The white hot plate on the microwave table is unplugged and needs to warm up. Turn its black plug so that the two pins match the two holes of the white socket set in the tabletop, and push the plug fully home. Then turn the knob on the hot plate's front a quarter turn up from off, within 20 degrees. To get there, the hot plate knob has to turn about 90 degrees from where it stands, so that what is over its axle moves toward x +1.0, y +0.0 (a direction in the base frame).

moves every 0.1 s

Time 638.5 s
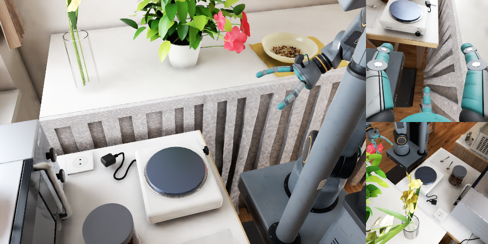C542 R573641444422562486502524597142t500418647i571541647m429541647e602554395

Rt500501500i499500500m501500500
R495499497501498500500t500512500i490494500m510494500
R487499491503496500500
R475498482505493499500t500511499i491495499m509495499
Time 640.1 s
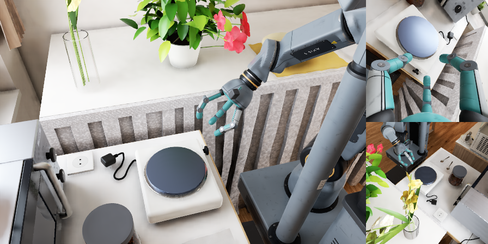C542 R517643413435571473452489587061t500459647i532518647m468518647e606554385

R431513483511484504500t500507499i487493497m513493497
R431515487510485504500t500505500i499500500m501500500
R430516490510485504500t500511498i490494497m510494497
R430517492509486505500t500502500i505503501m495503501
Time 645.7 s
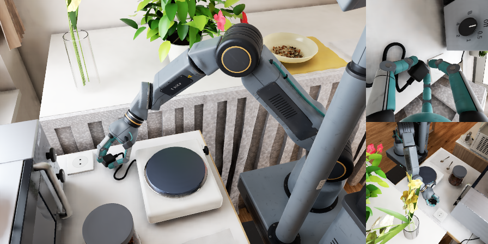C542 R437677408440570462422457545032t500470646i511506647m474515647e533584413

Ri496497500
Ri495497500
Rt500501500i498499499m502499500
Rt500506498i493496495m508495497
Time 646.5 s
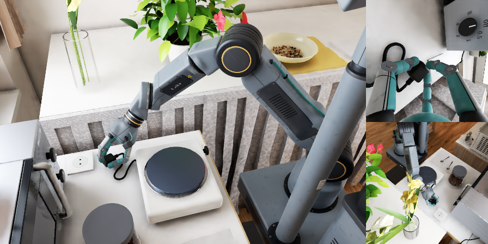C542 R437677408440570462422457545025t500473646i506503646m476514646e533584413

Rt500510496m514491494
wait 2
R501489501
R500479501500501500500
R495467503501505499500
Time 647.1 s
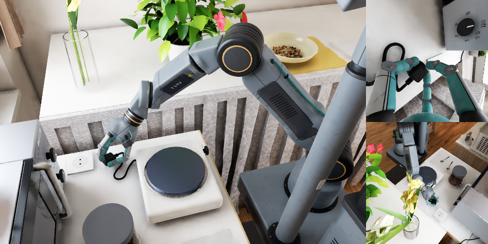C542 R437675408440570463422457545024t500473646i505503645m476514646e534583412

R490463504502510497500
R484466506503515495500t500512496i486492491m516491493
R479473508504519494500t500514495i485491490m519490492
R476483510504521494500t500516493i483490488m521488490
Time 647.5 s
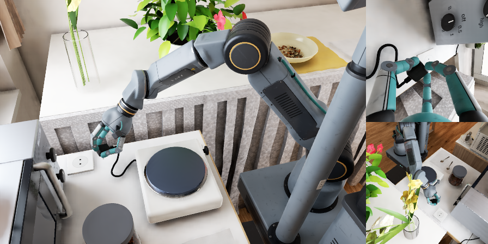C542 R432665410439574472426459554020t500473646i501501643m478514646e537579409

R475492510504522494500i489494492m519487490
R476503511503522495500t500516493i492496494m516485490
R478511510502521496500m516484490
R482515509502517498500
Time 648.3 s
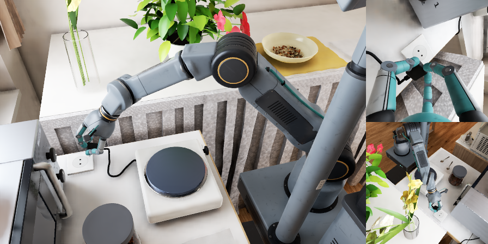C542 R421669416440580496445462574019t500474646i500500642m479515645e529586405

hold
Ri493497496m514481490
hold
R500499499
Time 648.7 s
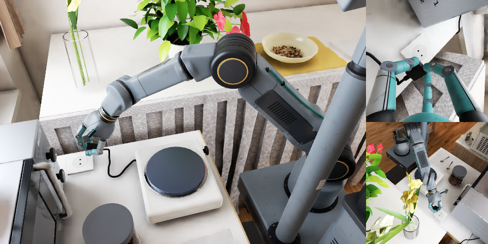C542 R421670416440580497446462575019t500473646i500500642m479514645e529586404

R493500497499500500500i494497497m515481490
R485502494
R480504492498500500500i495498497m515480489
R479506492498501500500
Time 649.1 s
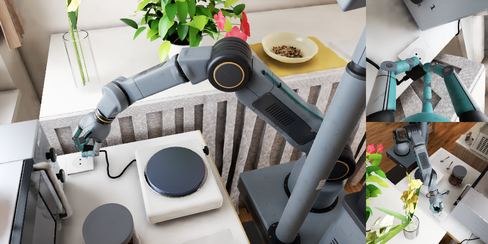C542 R417670414440580496445463575019t500473646i500499643m478513646e526589404

R485507494498501500500
R491508497i497499498m515480489
R496507499
R498506500
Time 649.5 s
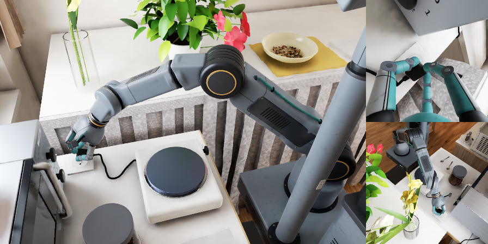C542 R413673413441580495446464576019t500473646i500500643m478513646e523593404

R500504500
Ri498499499
R501502500
hold
hold
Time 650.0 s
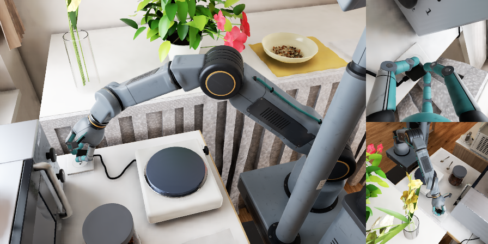C542 R413674413440580495446464576019t500473645i500500643m478513646e522594404

R501499500
R500497499
R499497499500497500500t500517492
R497497498500495501500
R497497499500495501500
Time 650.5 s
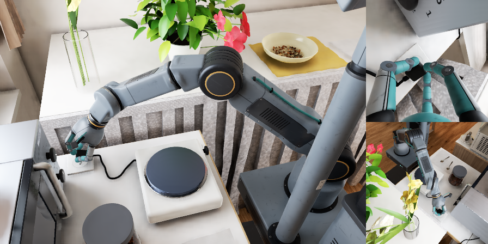C542 R412674413441580494444464575019t500473645i500500643m478513646e522594404

hold
hold
hold
hold
R501500501
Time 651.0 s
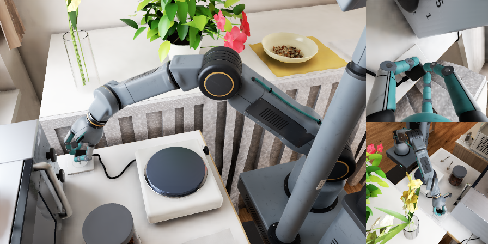C542 R412673412440580492442464573019t500473645i500500643m478513646e522594404

R501501501500500500500
R501502501
R500503501
R499502500
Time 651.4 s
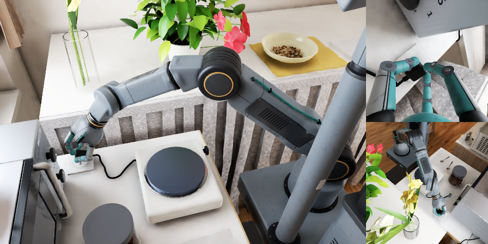C542 R412674413441580492442464573019t500473645i500500643m478513646e522595405

R497502499
R496502499
R495502498
R495502498
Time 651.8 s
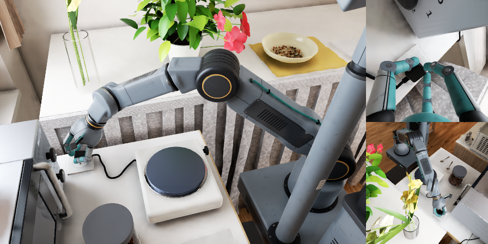C542 R411675412441580492442464573019t500473645i500500643m478513646e521596405

R495502498
R495503499
R496504499
hold
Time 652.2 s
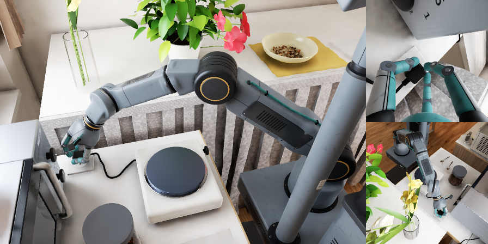C542 R409675412441580492442464573019t500473645i501500644m478513646e519598404

hold
hold
R501500500
R501499500t500513495i498499499m514488493
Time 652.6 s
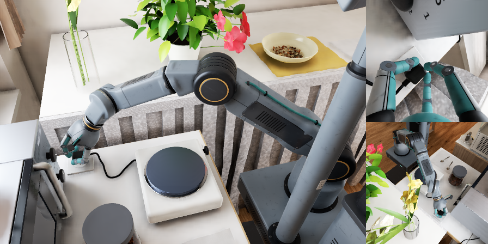C542 R409676412441580492442464573019t500473645i501500644m478513646e519598404

Rt500505499i499500500m504495498
Rt500499500i501501500m499500500
Rt500497500i503501500m497501500
Rt500495500i505502500m496501500
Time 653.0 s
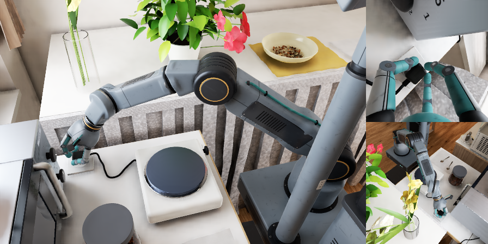C542 R409676412441580492442464573023t500471645i502501644m476515646e519598404

R501499500t500491500i518511501m492503500
Rt500491501i523514502
Rt500497501i520512502m498501501
R501498500t500504501m502499501
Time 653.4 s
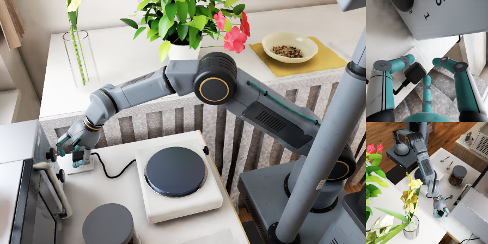C542 R409676412440580492442464573047t500463646i519511645m470517646e519598404

R501494500i506503501
R501490500499501501500t500504500i497498500m504497500
R503487501497502502500t500505500i496498500m505497500
R506487501496504503500t500505500i496498500m505497500
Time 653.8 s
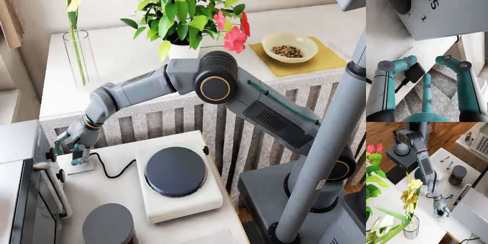C542 R409674412440579492443464574043t500468646i524514646m474515647e520597404

R509489503495505504500t500505500i496498500m505497500
R512491503495505505500t500505500i496498500m505497500
R513494504495505505500t500505500i496498500m505497500
R513496504496505504500t500505500i496498500m505497500
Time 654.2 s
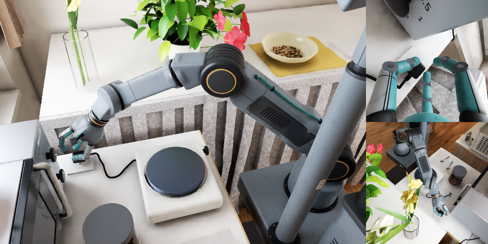C542 R412671412436576491449466579031t500475646i520512646m480512647e524592405

R509498504t500505500i496498500m505497500
Rt500505500i496498500m505497500
R503500501t500505500i496498500m505497500
Rt500505500i496497500m505497499
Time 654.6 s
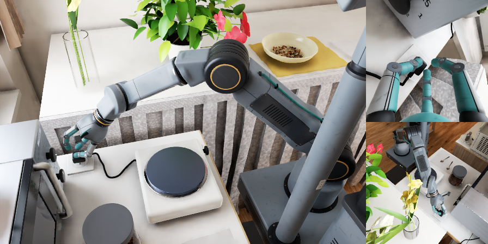C542 R414671413434575492452467581021t500481646i516510646m485509647e525590405

Rt500505500i496497500m505497499
Rt500505500i496497500m505497500
Rt500505500i496498500m504498500
Rt500505500i496498500m504498500
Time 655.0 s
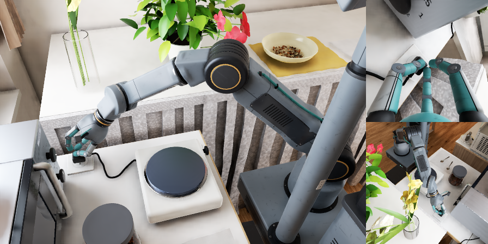C542 R414671413434575492452467581008t500487646i511506647m491505647e525590405

Rt500505500i495498500m505497500
Rt500505500i495497500
Rt500505500i495497500m504498500
R501501500t500502499i497498498m504498498
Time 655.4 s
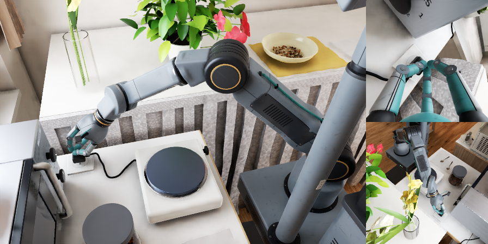C542 R414671413434575492452467581000t500492647i507504648m493504648e525590405

R501503500t500509495i489493493m512493492
R502506500t500515491i481489487m520488486
R502507500t500519489i477487483m524486482
R502507500
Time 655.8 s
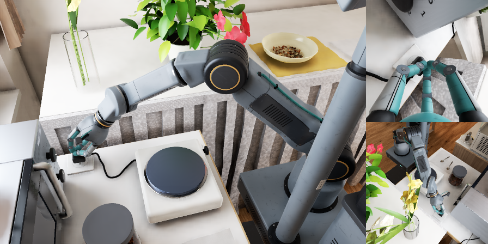C542 R414672413434575492452466581000t500493646i506503647m495503647e525590405

R501507500
R501506500
R501507500
R501509500
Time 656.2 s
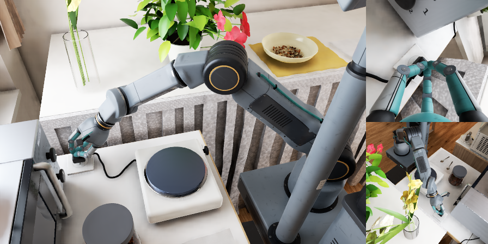C542 R414674413434574492452466581000t500495646i506504647m495504647e525591405

R501511500
R501510500
R501510500
R502511500
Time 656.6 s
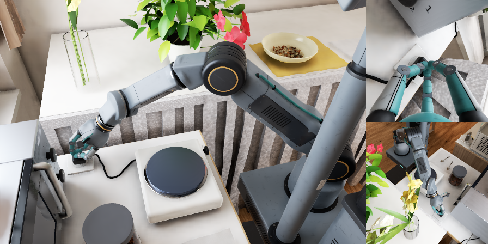C542 R414676413433574492452466581000t500495646i506504647m495504647e524592405

R502513500
R502515501
R502516501
R501517501
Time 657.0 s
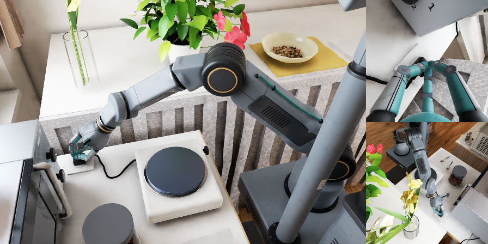C542 R414677413433574492452466581000t500496645i506505647m496505647e523593405

R502517501
R502519501
R502521501
R501522501
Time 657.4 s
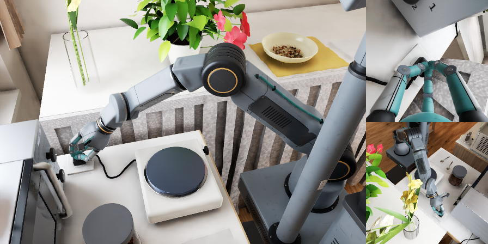C542 R414677413432573492453465581000t500497645i506505647m496506647e523593405

hold
Rt500514492
R499501501500500500500
hold
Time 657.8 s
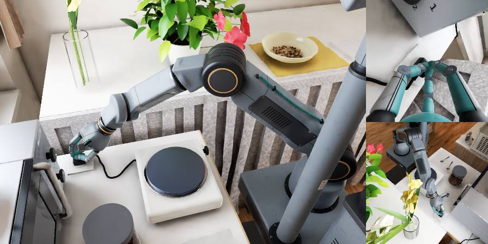C542 R414678413432573492453465581000t500497645i506505647m496506647e523593405

hold
hold
R499502501
R500498501
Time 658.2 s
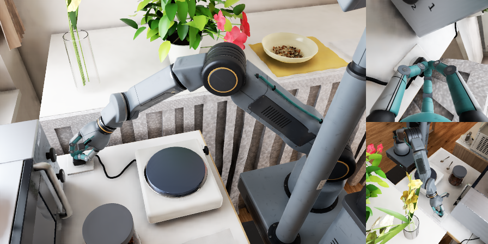C542 R414677413432573492453465581000t500496646i506505647m495505647e524592405

R500489500
R501477500t500513491i480487485m520486484
R503464500500501500500t500500496i494496493m506495493
R511455500501502501500t500483500i511506499m488506499
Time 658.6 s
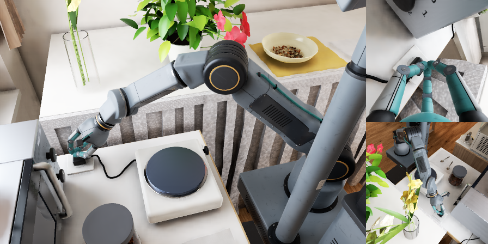C542 R414672413432573492453465581000t500493646i506503646m495503647e525590405

R523451500502504501500t500479501i519511501m480511500
R534447500502507502500i518511502
R541445500503508502500t500490501
R544444499503509502500t500496500
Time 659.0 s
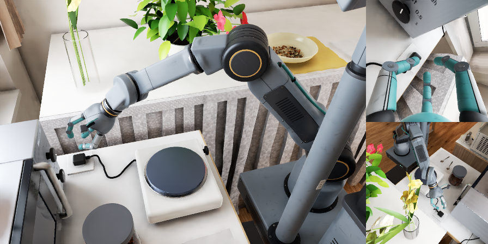C542 R422656413430572497459463583038t500473647i524513647m477513647e537578402

R546445499504509502500
R547445500504509502500
R548446500504509502500
R550448500504510502500
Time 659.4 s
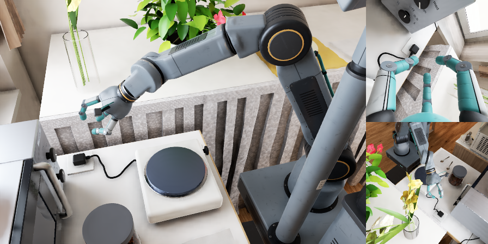C542 R436639413429570507468458585042t500471647i525515647m475514647e554566398

R553451500504511503500
R556454500504511503500
R558456500505511503500
R559459500505512503500
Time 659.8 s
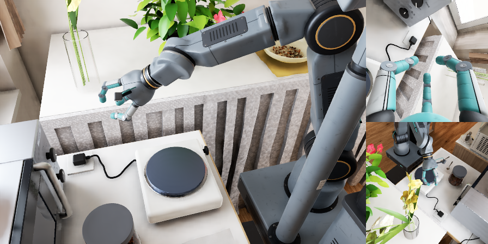C542 R451626412428567517477454586042t500471647i525515647m475514647e573557393

R560461500505512503500
R562466500505513503500
R565472500505514503500
R568478500505514503500
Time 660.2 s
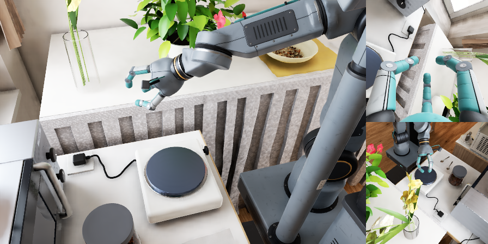C542 R472613412429563531492448585042t500471647i525515647m475515647e593554391

R569483500506514503500
R570489501506514504500
R571496501506515504500
R571503501505515504500
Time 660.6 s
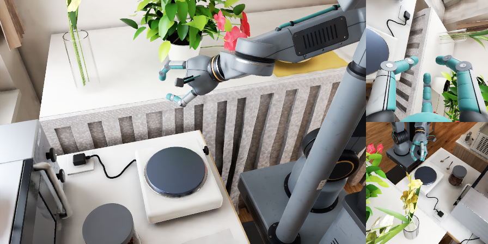C542 R492609412431558543504444583042t500471647i525515647m475515647e613554392

R570511500505515503500
R566517501505514503500
R561520501505513503500
R553518501505511503500
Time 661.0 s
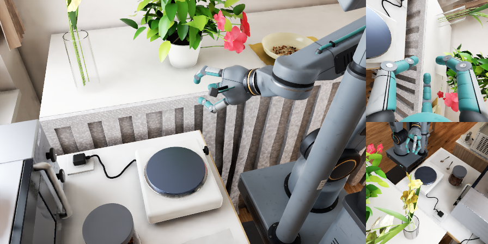C542 R516613412437552558521439577042t500471647i525515647m475515647e627557399

R542515501504509502500
R529511501502507501500
R517506501
hold
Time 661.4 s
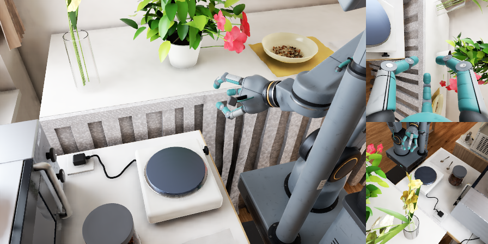C542 R527617412441548564528438573042t500471647i525515647m475515647e630559405

hold
hold
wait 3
R500500500
R500501500
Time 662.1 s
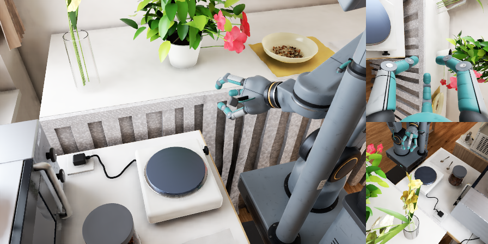C542 R528617412441549565528438573042t500471647i525515647m475515647e630559405

hold
hold
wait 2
R500502501
R500506501e500506500
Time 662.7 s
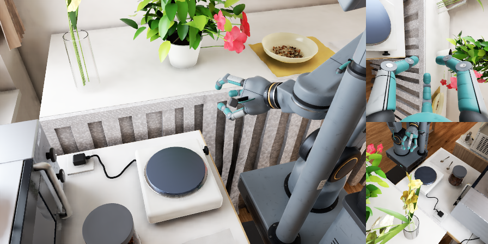C542 R527617412441549565528438573042t500471647i525515647m475515647e630559405

R500512501e500513500
R500519501e500521500
R500525500e500525500
R500531500e498527500
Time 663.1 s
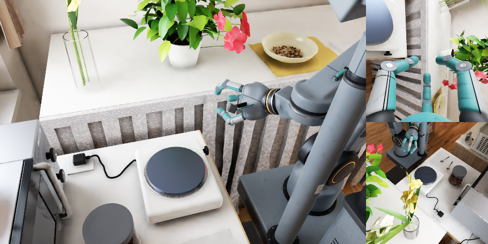C542 R527623412442549565529438573042t500471647i525515647m475515647e629564405

R500534500e497528499
R500533501e498528499
R501530501e499528500
R501527501e500528500
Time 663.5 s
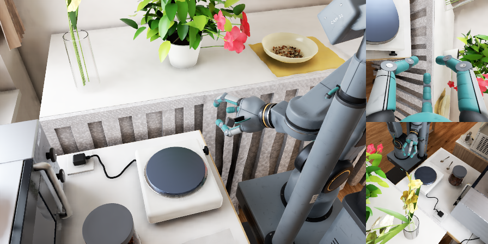C542 R527632412442549565528437573042t500471647i525515647m475515647e629573405

R501527500e500528500
R500526500e500528500
R500528500e500528500
R500527501e500528500
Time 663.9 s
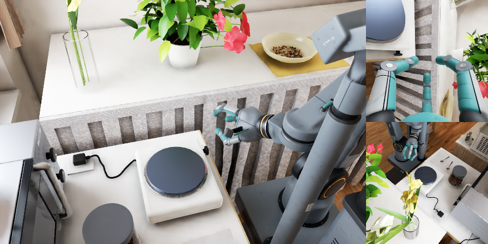C542 R527641412442549565528437573042t500471647i525515647m475515647e629581405

R500528501e500528500
R500527501e500528500
R500528501e500528500
R500527500e500528500
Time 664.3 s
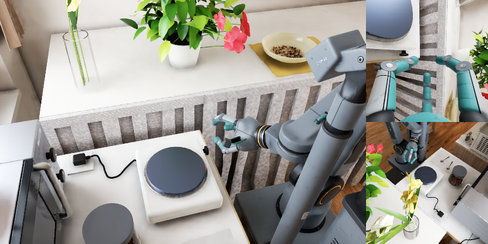C542 R527651412441549565528437573042t500471647i525515647m475515647e629590405

R500527500e500528500
R500526500e500528501
R501528501e500528500
R501527501e500528500
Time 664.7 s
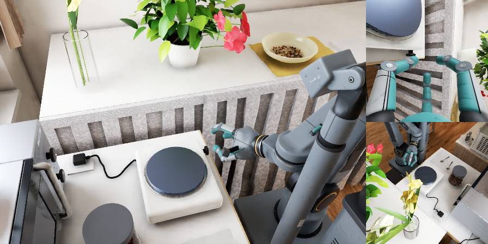C542 R527659412442549565528437573042t500471647i525515647m475515647e629599405

R501527501e500528500
R500526500e500528500
R500526500e500528500
R500525500e501528500
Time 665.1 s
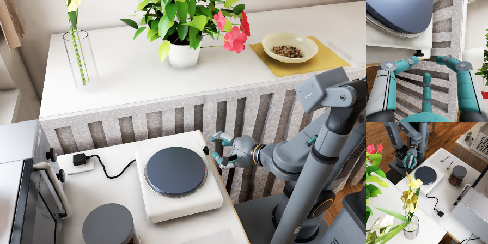C542 R527668412442549565529437573042t500471647i525515647m475515647e629608405

R500521501e502529501
R500516501e502523501
Re502515501
hold
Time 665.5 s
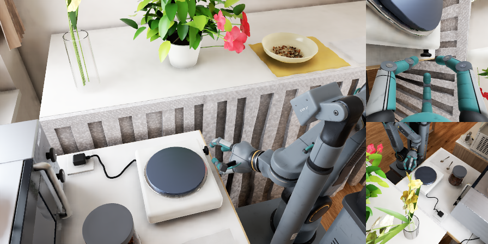C542 R527674412442549565528438573042t500471647i525515647m475515647e630615405

hold
hold
hold
R497505506
R493509511501500500500
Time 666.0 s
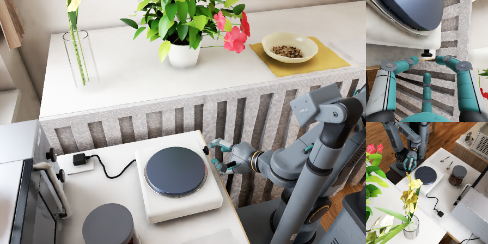C542 R527675413441549565528438573042t500471647i525515647m475515647e630616405

R489512516
R487513517
R487512517
R489511515
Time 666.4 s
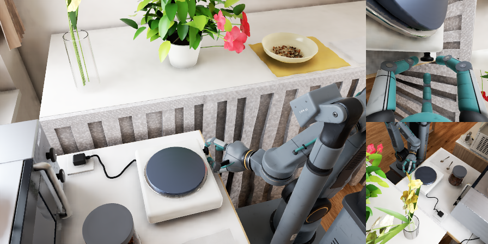C542 R523678418442548565529437572042t500471647i525515647m475515647e627615400

R492507510
R496504506
hold
Rt500506500i495497500m505497500
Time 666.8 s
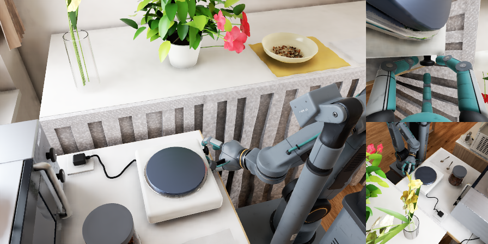C542 R521680420442548565528437572042t500471647i525515647m475515647e626614397

Rt500512500i489494500m511494500
Rt500512500i489494500
Rt500502498i496497497m503498498
Rt500506495i490493493m505497495
